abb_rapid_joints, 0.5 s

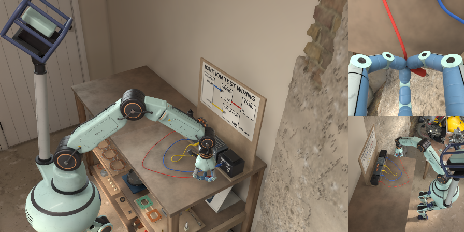R joints 33 37 80 7 54 -22, 480 -315 60, 2 -1 -100, 97 -25 3, 3, tips 0 -8 131, 9 4 132, -9 3 132. Torso joints 244. Base. Camera -294 -1181 1258, 46 67 -59, 83 -56 1
MoveAbsJ [32.6,36.8,80.1,6.5,54.0,-21.8], vmax, fine, tool0;
g_MoveTo 2.9;
Set_thumb [0.0,-8.4,131.3];
Set_index [9.0,4.4,131.9];
Set_middle [-9.3,3.3,131.9];
Set_torso [244.4];
Set_base [0.0,0.0,0.0];

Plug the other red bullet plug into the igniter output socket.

MoveAbsJ [30.5,44.7,66.9,6.6,58.0,-32.5], vmax, fine, tool0;
g_MoveTo 0.0;
Set_thumb [0.0,-7.2,130.6];
Set_index [4.6,2.3,129.2];
Set_middle [-5.4,2.7,129.4];
Set_base [0.0,-0.1,0.0];
